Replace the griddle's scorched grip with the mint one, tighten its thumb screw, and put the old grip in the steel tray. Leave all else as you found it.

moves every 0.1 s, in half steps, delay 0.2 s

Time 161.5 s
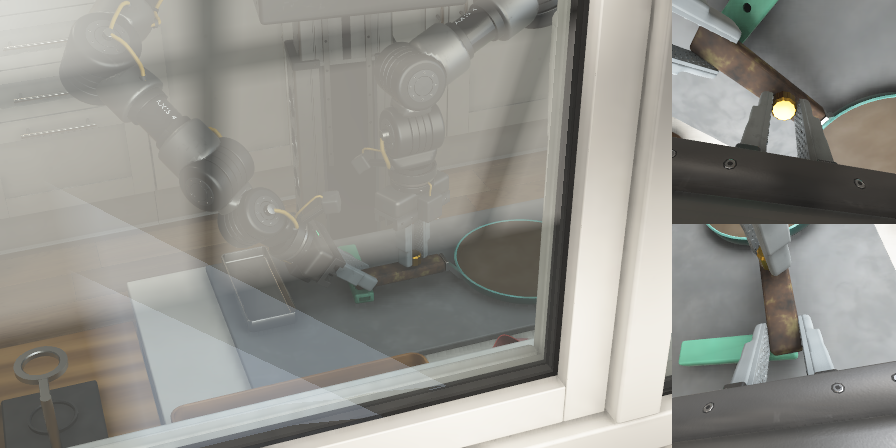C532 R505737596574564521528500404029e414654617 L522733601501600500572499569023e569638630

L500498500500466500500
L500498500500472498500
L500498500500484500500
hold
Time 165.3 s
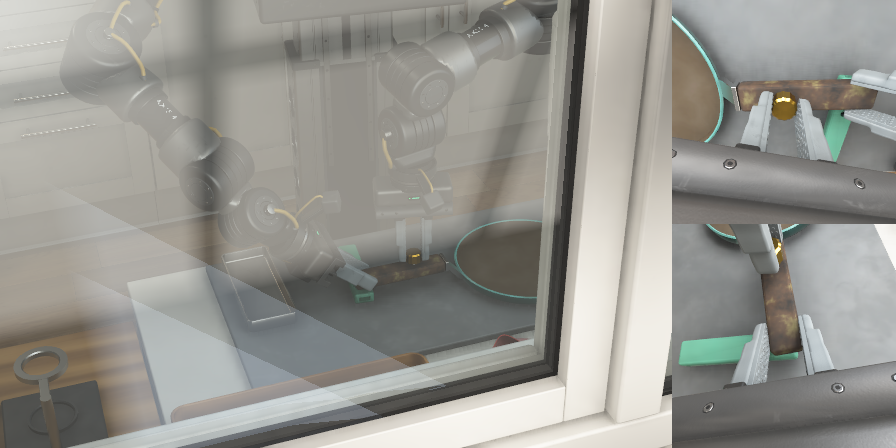C532 R505737596574564521528500404029e414654617 L522732601501600500400501497023e570648631

hold
hold
hold
hold
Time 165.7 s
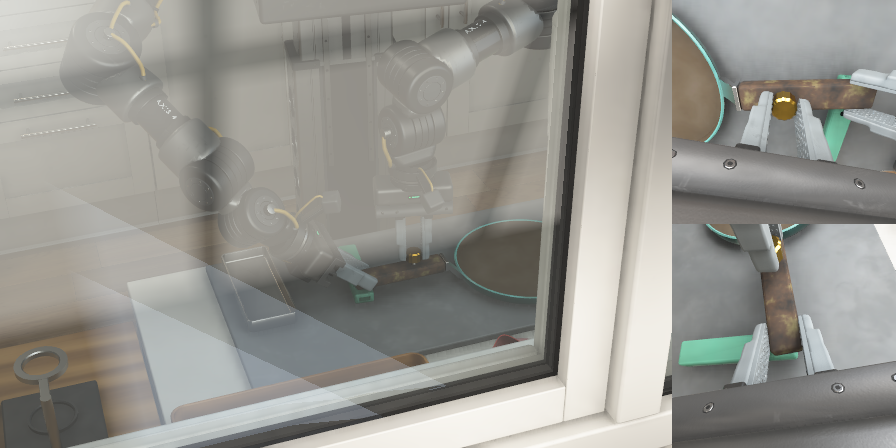C532 R505737596574564521528500404029e414654617 L522732601501600500400501497023e570646631

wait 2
L500498502500500500490
L500496502500500500490e502488498
L500490500500500500490
L500486500e501476496
L500482500
L500482500e502476498
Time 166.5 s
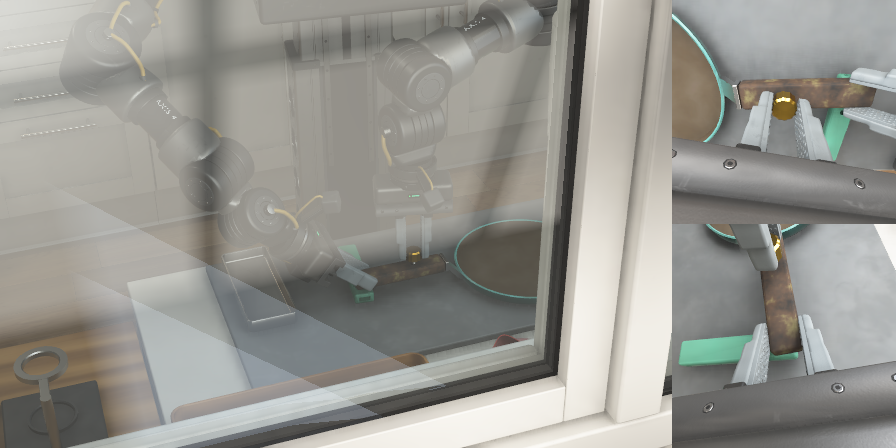C532 R505737596574564521528500404029e414654617 L522731601501600500400501497022e570645631

L500478500
L500478502e502472498
L500478502
L502480500e502472498
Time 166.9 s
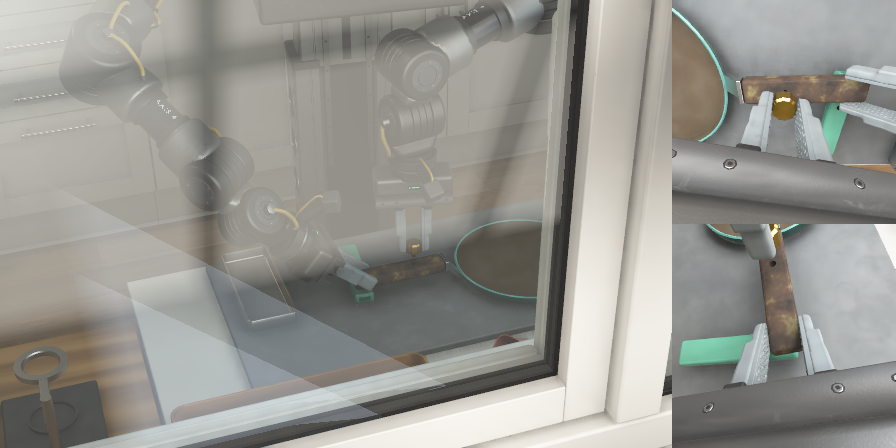C532 R505737596573565521528500404029e414654617 L522727601501600500400501497022e570640630

L500482500
L500484500e498472498
L498488502
L500492500
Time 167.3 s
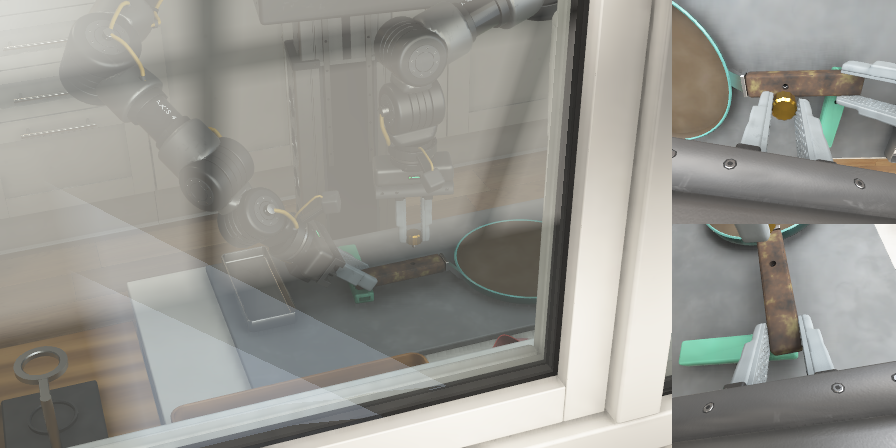C532 R505737596574564521528500404029e414654617 L522723601501600500400501498022e571635629

hold
hold
hold
R498500500
R494500499
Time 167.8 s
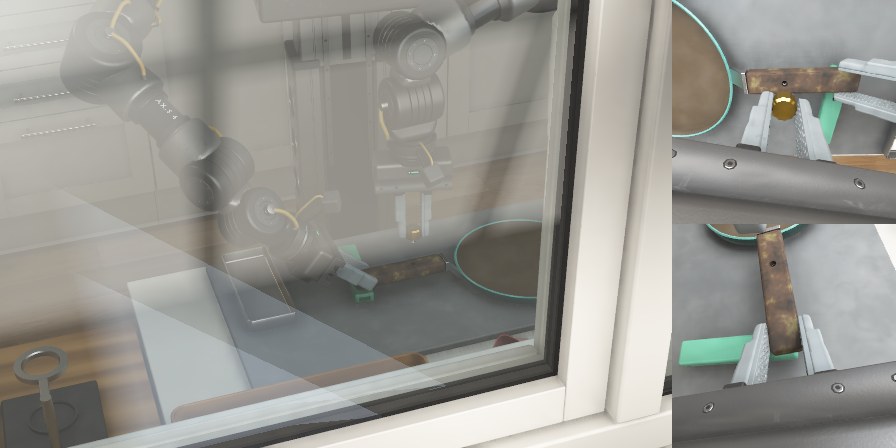C532 R505737596574564521528500404029e414654617 L522722601501600501400501497022e570632629

R491500498
R489498498
R489498498
R491498498
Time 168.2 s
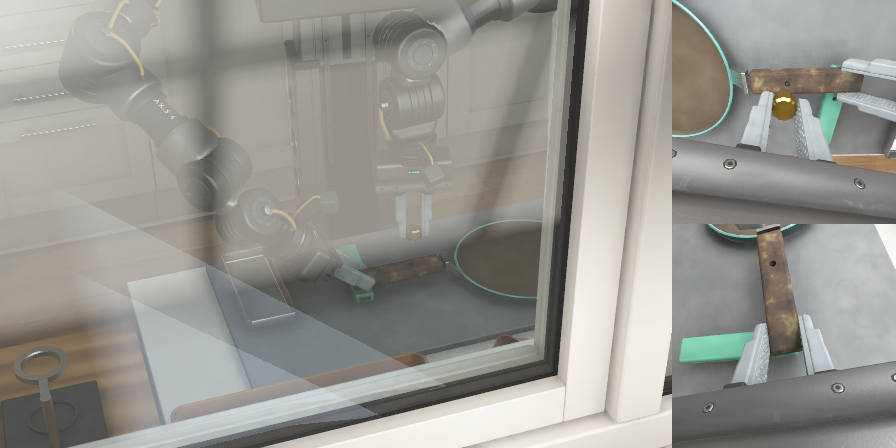C532 R504737596574564521528500404029e414654618 L522722601501600500400501497022e570632629

R494500499
R496500499
hold
hold
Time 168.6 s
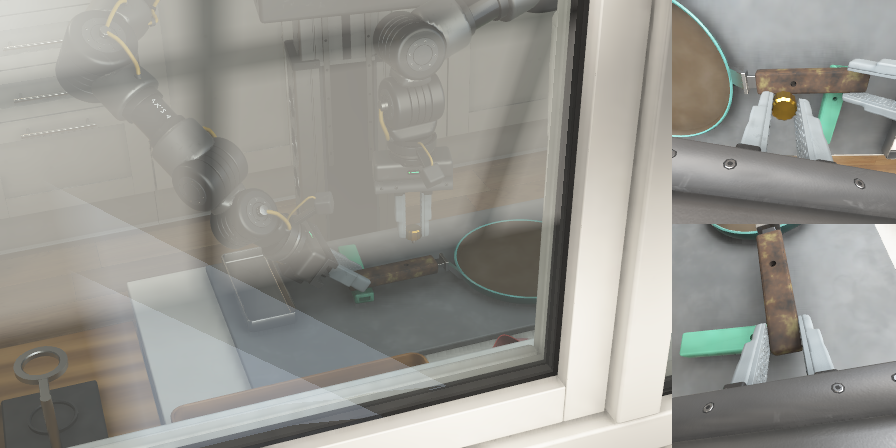C532 R503737595573565521528500404029e413653618 L522722601501600501400501497022e570632629

hold
R498500500
R496500499
R491498498
R489498496
R489498496
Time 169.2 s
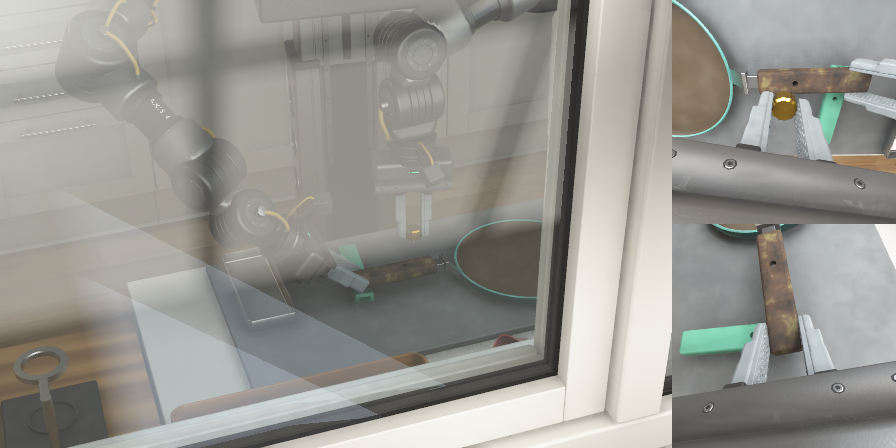C532 R502737595574564521528500404029e413653618 L522722601501600501400501497022e570632629

R489500498
R487500499
R487500497
R487498497
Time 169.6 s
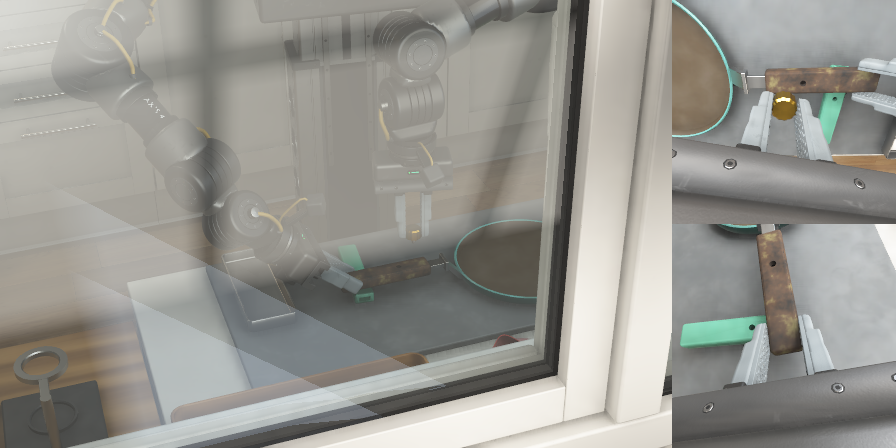C532 R500737594573565521528500404029e411653618 L522722601501600501400501497022e570632629

R489498496
R489500496
R487500497
R487500499
